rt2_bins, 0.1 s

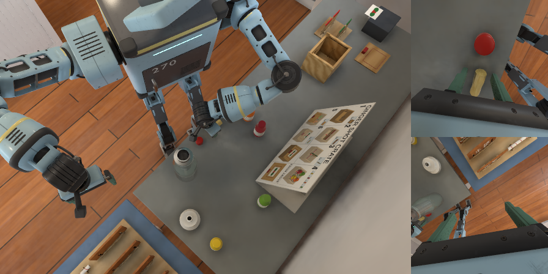R 399 -422 308, 0 0 -100, 0 -100 0, 110. L 284 34 19, -4 17 -98, -97 -23 0, 53. Base. Camera 720 -220 1219, -32 17 -93, 47 88 0

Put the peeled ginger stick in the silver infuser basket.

0 128 128 128 128 128 128 0 128 128 128 128 128 128 140 128 128 128
